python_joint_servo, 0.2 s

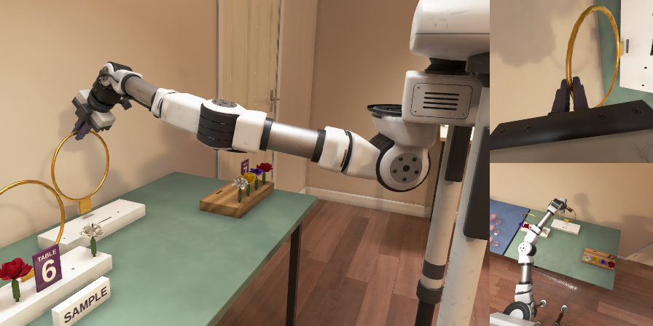R joints -22 99 83 45 104 61 69, 1070 -30 1103, 68 -6 -73, -73 7 -68, 8. Torso joints 652. Base. Camera 254 848 1342, 33 -90 -27, -94 -35 2
arm.servo_j([-0.377, 1.728, 1.440, 0.790, 1.807, 1.063, 1.199])
arm.gripper.move(0.008)
torso.move(0.652)
base.move(0.000, 0.000, 0.000)

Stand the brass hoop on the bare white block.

arm.servo_j([-0.387, 1.725, 1.442, 0.809, 1.808, 1.065, 1.189])
arm.gripper.move(0.000)
